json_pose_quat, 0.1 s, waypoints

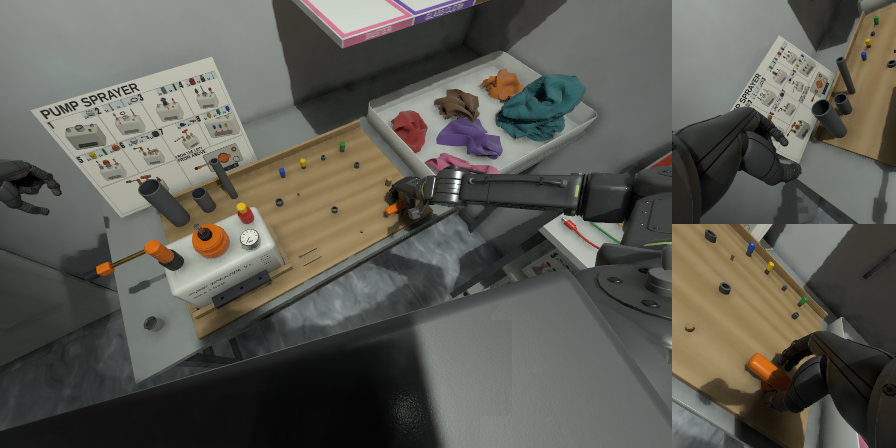R 459 -292 57, -1 0 -100, 97 25 -1, 38, tips 13 14 104, 20 65 105, 5 64 105, -8 34 56, -17 33 50. L 514 411 272, 0 0 -100, -95 31 0, 16, tips 13 -19 105, 13 -60 105, 5 -36 62, -8 -34 55, -18 -32 50. Base. Head -15 61. Camera 116 -17 681, 46 -13 -88, -26 -97 0
{"right": {"position": [0.459, -0.292, 0.057], "rotation": [0.005, -0.613, -0.790, 0.001], "gripper": 0.038, "thumb": [0.013, 0.014, 0.104], "index": [0.020, 0.065, 0.105], "middle": [0.005, 0.064, 0.105], "ring": [-0.008, 0.034, 0.056], "little": [-0.017, 0.033, 0.050]}, "left": {"position": [0.514, 0.411, 0.272], "rotation": [0.001, 0.588, -0.809, -0.002], "gripper": 0.016, "thumb": [0.013, -0.019, 0.105], "index": [0.013, -0.060, 0.105], "middle": [0.005, -0.036, 0.062], "ring": [-0.008, -0.034, 0.055], "little": [-0.018, -0.032, 0.050]}, "base": [0.000, 0.000, 0.000], "head": [-0.264, 1.068]}

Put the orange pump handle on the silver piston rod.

{"right": {"position": [0.460, -0.293, 0.054], "rotation": [0.004, -0.613, -0.790, 0.001], "thumb": [0.013, 0.013, 0.105], "index": [0.020, 0.064, 0.106], "ring": [-0.008, 0.033, 0.056], "little": [-0.017, 0.033, 0.049]}, "left": {"position": [0.513, 0.411, 0.273], "rotation": [0.003, 0.588, -0.809, 0.005], "gripper": 0.017, "thumb": [0.014, -0.019, 0.104], "middle": [0.005, -0.037, 0.062]}, "base": [0.000, 0.001, -0.001], "head": [-0.256, 1.052]}
